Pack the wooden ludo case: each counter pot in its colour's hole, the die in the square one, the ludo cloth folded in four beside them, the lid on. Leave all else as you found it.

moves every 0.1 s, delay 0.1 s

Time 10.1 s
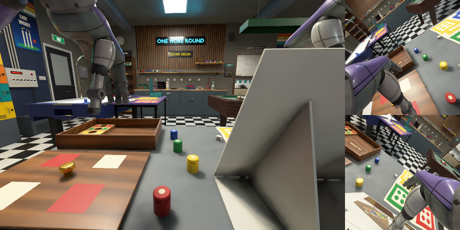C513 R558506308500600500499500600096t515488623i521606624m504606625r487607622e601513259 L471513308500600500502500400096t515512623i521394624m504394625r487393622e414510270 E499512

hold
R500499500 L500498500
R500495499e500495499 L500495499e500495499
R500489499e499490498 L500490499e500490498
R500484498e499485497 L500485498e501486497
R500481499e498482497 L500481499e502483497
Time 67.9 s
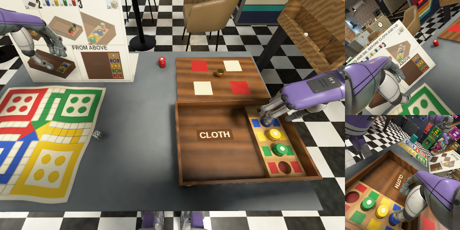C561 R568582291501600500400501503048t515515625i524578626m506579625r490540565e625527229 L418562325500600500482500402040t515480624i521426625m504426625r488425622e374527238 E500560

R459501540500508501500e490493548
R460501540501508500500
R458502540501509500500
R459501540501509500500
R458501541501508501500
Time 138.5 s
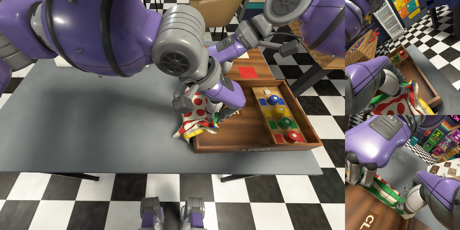C561 R530583316500600500400500499000t514534625i523548625m508550625r490543555e607528269 L531583286500600500400500498001t514464626i521448626m504448626r487451622e433532296 E500560

R527535501 L526536502
R527531501 L527532502
R529527501 L528528502
R530522501 L530524502e531514501
R529515501e508502489 L529517502
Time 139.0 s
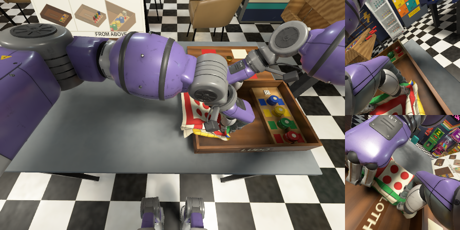C561 R543598316500600500400500499000t514534625i523548625m508550625r490543555e611534264 L544598286500600500400500498001t514464626i521448626m504448626r487451622e444541296 E500560

R527509500 L527511502
R527504501 L526506502
R527504501 L526504501
R527503501 L527503501e526509495
R528502501 L528503501e526515492
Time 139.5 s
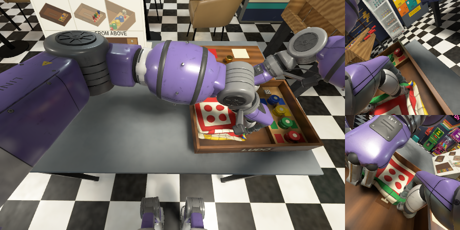C561 R558601316500600500400500499000t514534625i523548625m508550625r490543555e615534258 L558601286500600500400500498001t514464626i521448626m504448626r487451622e459544296 E500560

R526502501 L526503501e524519490
R523502501 L522502501e521517490
R513501500 L513502501e512510494
hold
hold
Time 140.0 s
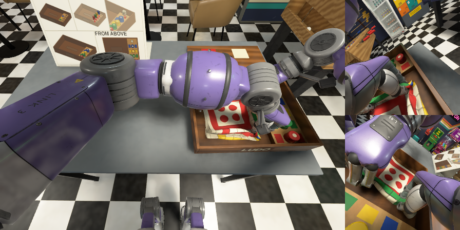C561 R568602316500600500400500499000t514534625i523548625m508550625r490543555e616534254 L569602286500600500400500498001t514464626i521448626m504448626r487451622e471551291 E500560

hold
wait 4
R501500501 L500501500
Rt502517494i499495498m498496497r500500502 Lt503479492i499509496m500503497r500497500
Rt501500499i502512502m499511500r500499505 Lt501498497i500493500m500490499r499486500
R500500500t501484499i502526501m499523500r500496507 Lt501514499i500481500m500478501r499478500
